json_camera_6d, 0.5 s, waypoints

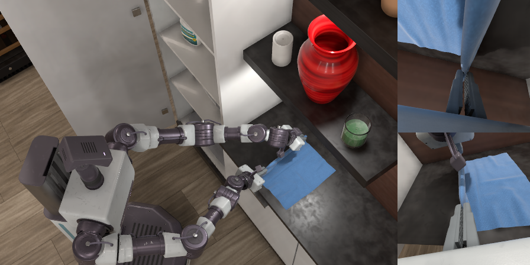R 279 154 2157, 65 -26 71, 68 60 -41, 3. L 450 24 2214, 63 2 78, -54 -71 46, 6. Camera 2037, -9 -48 -87
{"right": {"position": [0.279, 0.154, 2.157], "rotation": [0.326, -0.754, -0.571, 0.684, 0.604, -0.408], "gripper": 0.003}, "left": {"position": [0.450, 0.024, 2.214], "rotation": [-0.561, 0.707, 0.431, -0.541, -0.707, 0.456], "gripper": 0.006}}

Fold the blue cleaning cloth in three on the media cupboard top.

{"right": {"position": [0.283, 0.159, 2.155], "rotation": [0.325, -0.754, -0.570, 0.684, 0.604, -0.409], "gripper": 0.005}, "left": {"position": [0.454, 0.029, 2.212], "rotation": [-0.558, 0.696, 0.451, -0.525, -0.717, 0.458], "gripper": 0.004}}
